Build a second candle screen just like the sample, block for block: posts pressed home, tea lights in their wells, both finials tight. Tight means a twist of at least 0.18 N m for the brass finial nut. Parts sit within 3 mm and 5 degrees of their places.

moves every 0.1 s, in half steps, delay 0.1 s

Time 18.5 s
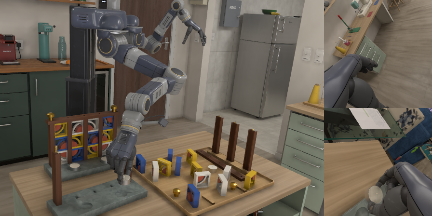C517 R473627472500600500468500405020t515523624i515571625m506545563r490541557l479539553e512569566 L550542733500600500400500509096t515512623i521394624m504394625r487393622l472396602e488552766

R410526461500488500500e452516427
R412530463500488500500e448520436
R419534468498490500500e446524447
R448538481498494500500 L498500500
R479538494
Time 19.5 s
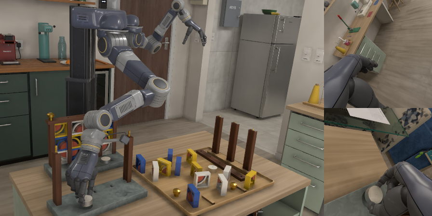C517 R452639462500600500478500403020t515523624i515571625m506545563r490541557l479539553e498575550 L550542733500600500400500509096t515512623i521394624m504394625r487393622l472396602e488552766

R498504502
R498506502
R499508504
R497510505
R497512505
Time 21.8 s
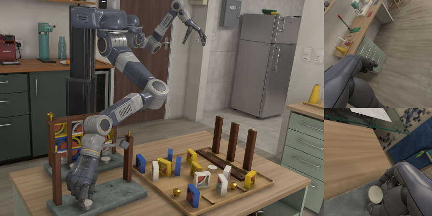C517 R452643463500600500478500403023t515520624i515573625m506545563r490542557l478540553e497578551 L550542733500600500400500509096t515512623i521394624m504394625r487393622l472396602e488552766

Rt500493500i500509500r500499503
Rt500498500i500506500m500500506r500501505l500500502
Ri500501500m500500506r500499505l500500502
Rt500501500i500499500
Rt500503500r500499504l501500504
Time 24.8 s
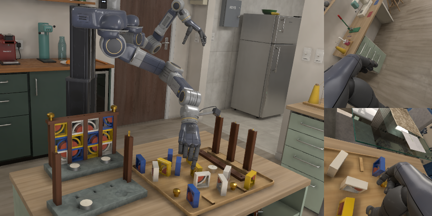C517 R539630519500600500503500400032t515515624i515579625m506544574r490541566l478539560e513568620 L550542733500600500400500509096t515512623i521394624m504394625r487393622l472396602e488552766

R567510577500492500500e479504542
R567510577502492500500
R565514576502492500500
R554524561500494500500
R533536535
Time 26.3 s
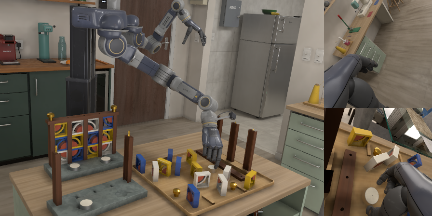C517 R561643544500600501512501401032t515515624i515579625m506544574r490541566l478539560e506574627 L550542733500600500400500509096t515512623i521394624m504394625r487393622l472396602e488552766

R498516498
hold
hold
hold
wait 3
R499498496
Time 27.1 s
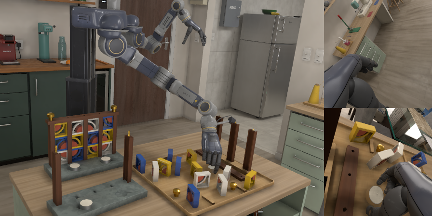C517 R561647543501600501512501401032t515515624i515579625m506544574r490541566l478539560e505577625 L550542733500600500400500509096t515512623i521394624m504394625r487393622l472396602e488552766

hold
R498500498
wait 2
Rt500505500i500495500
hold
Rt500505500i500495500
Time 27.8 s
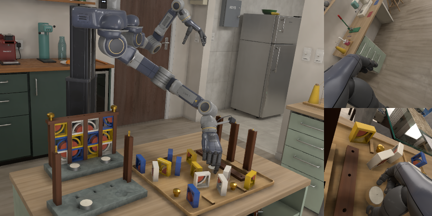C517 R561647543501600501512501401027t515518624i515576625m506544574r490541566l478539560e505577625 L550542733500600500400500509096t515512623i521394624m504394625r487393622l472396602e488552766

Rt500504500i500495500
Rt500504500
Rt500504500i500496500
Rt500501500i500495500
Rt500503499i500496499l501500499
Rt500507498i501493498m500500497r500500498l501500498
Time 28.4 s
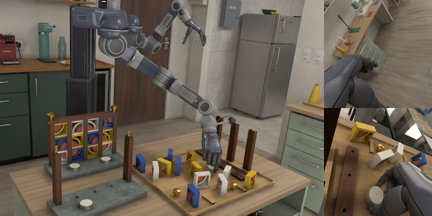C517 R561647543501600501512501401021t515521625i515571626m506544574r490541566l479539560e505577625 L550542733500600500400500509096t515512623i521394624m504394625r487393622l472396602e488552766

Rt500512498i501490498r500500497l501500497
Rt501512498m500500497
Ri501490498m500500497r500500497l501500497
Ri501489498m500500497r500500497
R497498496m500500497l500500498
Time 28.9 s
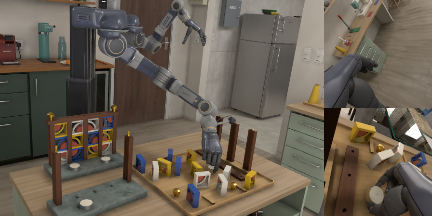C517 R561647543501600501512501401019t515523624i515571625m506544570r490540562l479539556e505577625 L550542733500600500400500509096t515512623i521394624m504394625r487393622l472396602e488552766

Rm500500497r500500497l500500498
hold
Rm500500497r500501497l500501498
hold
Rm500500497r500501498l500501498
Rl501499500
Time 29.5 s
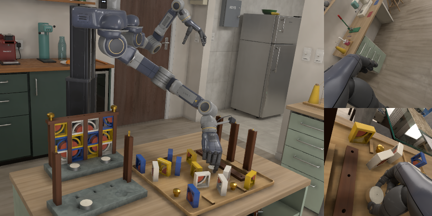C517 R561647543501600501512501401019t515523624i515570625m506544565r490541558l479541553e505577625 L550542733500600500400500509096t515512623i521394624m504394625r487393622l472396602e488552766

hold
hold
Rl501499501
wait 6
R498476498
R497450496500498500500e510474512
R492436491500496500500e513466514
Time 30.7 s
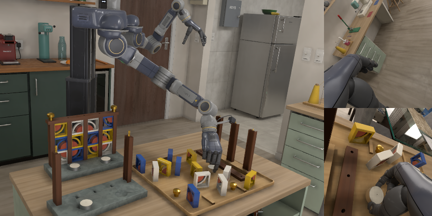C517 R561643543501600501512500401019t515523624i515570625m506544564r491541557l480539553e506574627 L550542733500600500400500509096t515512623i521394624m504394625r487393622l472396602e488552766

R482432481500494500500e514464512
R471436465500488500500e517464503
R461448450500482500500e521468492
R445464435500478500500e524474477
R435480424500474500500
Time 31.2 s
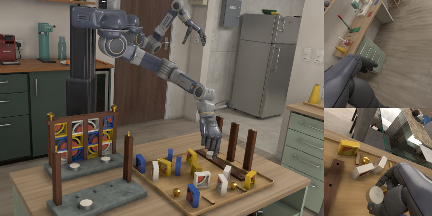C517 R556628536501600501521500402019t515523624i515570625m506544563r491541557l480539553e510566628 L550542733500600500400500509096t515512623i521394624m504394625r487393622l472396602e488552766

R431490421498472500500
R429496419498470500500
R425496422500470500500
R421496425500468500500
R418496431500468500500e502530410
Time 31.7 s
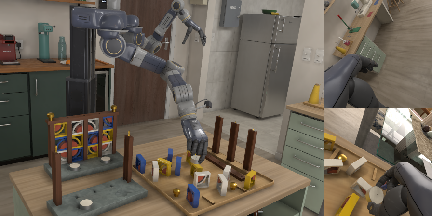C517 R537625514500600500546500411019t515523624i515570625m506544563r491541557l480539553e516568612 L550542733500600500400500509096t515512623i521394624m504394625r487393622l472396602e488552766

R414496438500468500500e497524407
R408496443500470500500e491524404
R405496448500470500500e482524400
R402496455500470498500e476520401
R399498461500470498500e468514402
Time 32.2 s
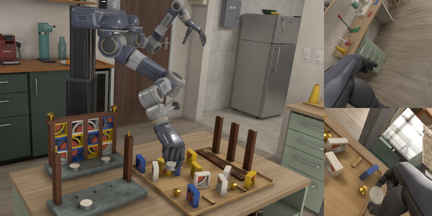C517 R511624496500600500572500431019t515523624i515570625m506544563r491541557l480539553e513576580 L550542733500600500400500509096t515512623i521394624m504394625r487393622l472396602e488552766

R398498466500470500500e460512402
R398498466500470500500e452510403
R403508469500472500500e445510410
R412522473500476500500e442510425
R433542480500482500500e449516452
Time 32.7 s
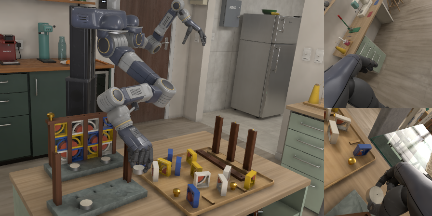C517 R484625486500600500588500453019t515523624i515570625m506544563r491541557l480539553e499579555 L550542733500600500400500509096t515512623i521394624m504394625r487393622l472396602e488552766

R457558485500488500500e461520475
R479560494500494500500e474518492
R492548499e486516502
R498526500e495508505
R498508500498500500500
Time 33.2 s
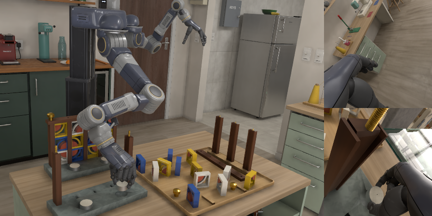C517 R476638483500600501592500460019t515523624i515570625m506544563r491541557l480539553e493583552 L550542732500600500400500509096t515512623i521394624m504394625r487393622l472396602e488552766

hold
hold
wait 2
R498498502
hold
hold
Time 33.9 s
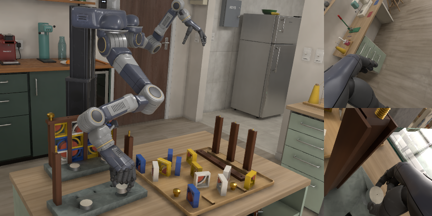C517 R476639483500600500592500460019t515523624i515570625m506544563r491541557l480539553e492584552 L550542733500600500400500509096t515512623i521394624m504394625r487393622l472396602e488552766

hold
R498502502
R498506502
R498508502
R498510502
R498510502
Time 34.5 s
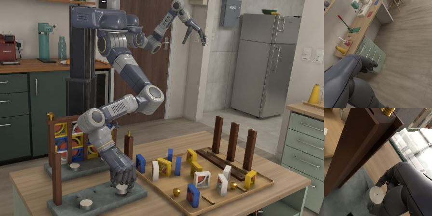C517 R476640484500600500592500460019t515523624i515570625m506544563r491541557l480539553e492584553 L550542733500600500400500509096t515512623i521394624m504394625r487393622l472396602e488552766

R498510502
R498508502
R498508500
R498510500
hold
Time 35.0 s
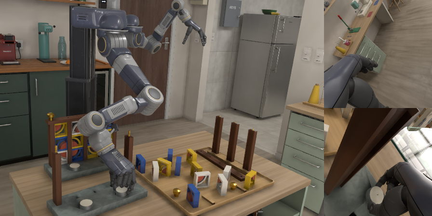C517 R476643484500600500592500460019t515523624i515570625m506544563r491541557l480539553e492585553 L550542733500600500400500509096t515512623i521394624m504394625r487393622l472396602e488552766

R498500500
Rt501509499l500499501
hold
hold
Rt501509498
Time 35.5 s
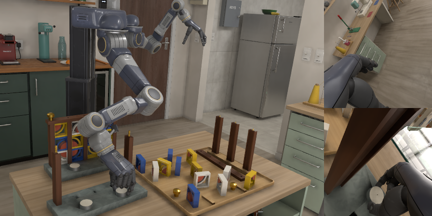C517 R476643484500600500592500460019t515523625i515570625m506544563r491541557l479538554e492586553 L550542733500600500400500509096t515512623i521394624m504394625r487393622l472396602e488552766

hold
Rt501508498i501490498
R500500500t500504499i500496499
Rt500500501i500501500
Rt500498500i500502500
R498500500t500497500i500503500
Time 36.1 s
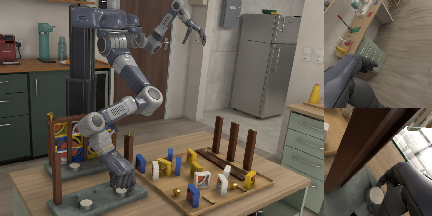C517 R476643484500600500592500460020t515522624i515570625m506544563r491541557l479538554e492586553 L550542733500600500400500509096t515512623i521394624m504394625r487393622l472396602e488552766

Rt500496500i500504500
Rt500492500i500508500m500500504r500499502l500500501
Rt500492500i500509500m500500506r500500504l500500502
Rt500493500i501508500m500500506r500499503l500501504
Rm500500506
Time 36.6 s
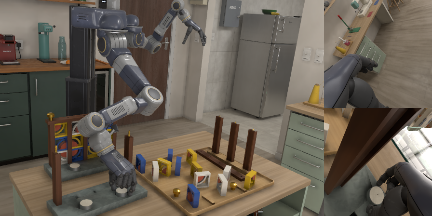C517 R476643484500600500592500460031t515515625i515578625m506543567r491541559l479538555e492586553 L550542733500600500400500509096t515512623i521394624m504394625r487393622l472396602e488552766

Rt500501500m500500505r499501504
Ri500502500m500500504r499500505l500501502
Rt500506500i500496500
R500482500t500511499i500491500m500500498r500500499l500501499
R502460500t501513498i501487499m500500497l501500497
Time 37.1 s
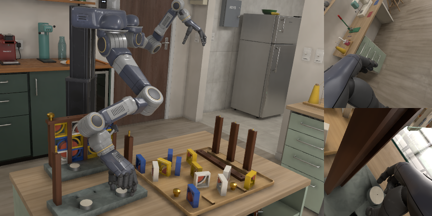C517 R476644484500600500592500460035t515513624i516583625m506543574r490540565l478539559e492586553 L550542733500600500400500509096t515512623i521394624m504394625r487393622l472396602e488552766

R521448504502502500500t500497500i499500500m500500499r501500500l501500500
R549448513502506500500m500500502r500500502l500500502
R575456519500508500500l500500502e553482545
R589466522500510500500l500500501e555480555
R593472522500512500500t500499500i500501500e550482562
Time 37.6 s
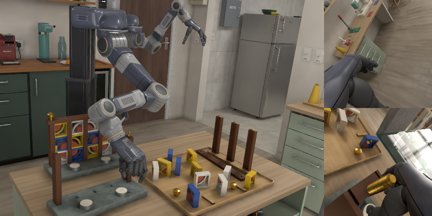C517 R489631487500600500590500456031t515515624i515579625m506543574r490541565l478539559e502581562 L550542733500600500400500509096t515512623i521394624m504394625r487393622l472396602e488552766

R595474521500512498500e544484563
R596472523500512500500e540482562
R596470525500512500500e536480563
R594470528500510500500e531478561
R595472530500510500500e527478560
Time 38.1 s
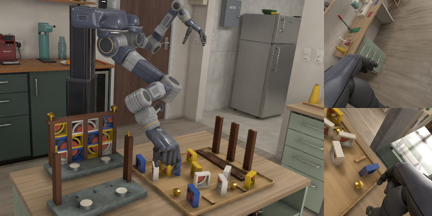C517 R516623494500600500584500446032t515514624i515579625m506543574r490541565l478539559e513576580 L550542733500600500400500509096t515512623i521394624m504394625r487393622l472396602e488552766

R594472534500512500500e521478561
R592472538500512498500e517478562
R591470541500510498500e515478558
R589470541500510500500e512478553
R585470544500512500500e509478551
